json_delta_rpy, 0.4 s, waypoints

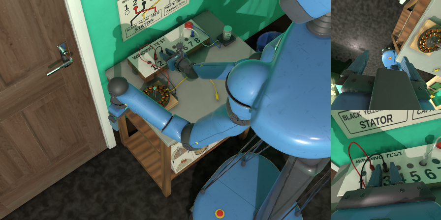R 682 -132 78, 90 -21 -37, -22 -97 0, 25. L 529 296 202, 0 0 -100, 0 -100 0, 94. Base. Camera -153 822 1675, 34 -39 -86, -76 -65 -1

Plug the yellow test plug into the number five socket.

{"right": {"position": {"x": -59.1, "y": -59.1, "z": 16.4}, "rotation": {"roll": 3.5, "pitch": 6.9, "yaw": -16.1}, "grip": 0.32}, "left": {"position": {"x": -1.0, "y": -0.1, "z": 0.8}, "rotation": {"roll": 0.0, "pitch": -0.1, "yaw": 0.0}}, "base": {"forward": 0.2, "left": 0.0, "turn_left": 0.0}}
